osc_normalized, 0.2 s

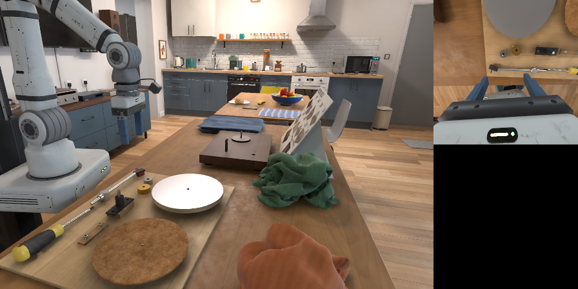R 366 -64 168, 0 1 -100, -14 -99 -1, 78. Base. Camera 649 -790 401, -4 94 -33, 100 5 2

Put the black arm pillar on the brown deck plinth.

[-0.001, -0.139, -0.040, -0.010, -0.004, -0.020, -0.42, 0.000, 0.000, 0.000]
